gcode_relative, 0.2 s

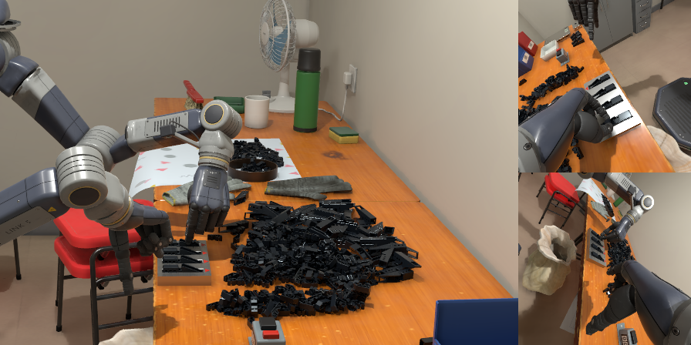R 405 -320 843, 26 3 -97, 41 90 14, 72, tips 15 -12 123, 16 105 124, 6 43 74, -9 40 67, -21 39 59. L 490 -33 791, -23 12 -97, 0 99 12, 0, tips 15 -36 124, 16 -57 126, 6 -44 67, -10 -42 60, -21 -40 55. Base. Camera 413 -1566 1377, 13 95 -28, 99 -12 4

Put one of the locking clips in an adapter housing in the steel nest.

T1 G91 G1 X0.0 Y0.0 Z0.0 A0.0 B0.0 C0.0 S71.9
T2 G91 G1 X0.0 Y-1.0 Z-0.6 A-2.1 B-0.2 C0.9 S0.0
